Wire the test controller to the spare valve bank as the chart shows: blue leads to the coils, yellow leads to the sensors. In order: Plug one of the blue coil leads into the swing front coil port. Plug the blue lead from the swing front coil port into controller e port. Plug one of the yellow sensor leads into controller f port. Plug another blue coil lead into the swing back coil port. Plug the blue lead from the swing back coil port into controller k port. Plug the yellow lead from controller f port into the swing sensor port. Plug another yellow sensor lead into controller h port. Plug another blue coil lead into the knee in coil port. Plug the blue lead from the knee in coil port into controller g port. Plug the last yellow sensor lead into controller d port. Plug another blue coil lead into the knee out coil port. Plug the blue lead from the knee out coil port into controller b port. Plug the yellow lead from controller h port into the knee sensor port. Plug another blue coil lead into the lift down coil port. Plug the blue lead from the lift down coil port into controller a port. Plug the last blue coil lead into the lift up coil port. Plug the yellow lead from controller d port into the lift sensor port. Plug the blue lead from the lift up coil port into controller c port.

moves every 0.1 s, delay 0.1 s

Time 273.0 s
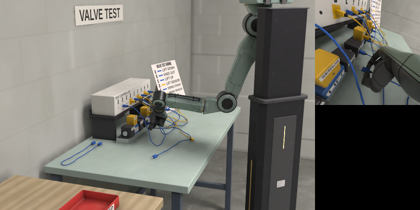C514 R488679810470595512537500593002t524540629i525568631m508555575r486552567e584630768

R485498504499502499500t501510495i501490494m500499501
R491500503t501509496i501491495
R495499503
R495499502t500510496i502490495
R494499502
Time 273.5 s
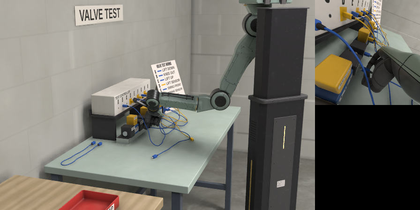C514 R482679812472595512540500592002t524540629i525568631m508554576r486552567e576627769

R493500502
hold
Rt501512495i502488494
Rt501514493i502486492
R498500501t502515492i503485491
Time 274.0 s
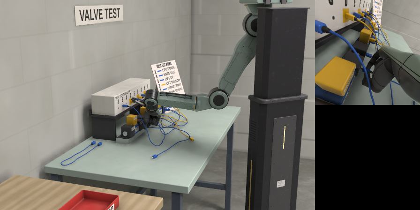C514 R480679813472595512540500592001t522541629i525568631m508554576r486552567e573626770

Rt502517491i504483490
Rt503519490i504481488
Rt503520490
hold
Ri504480488
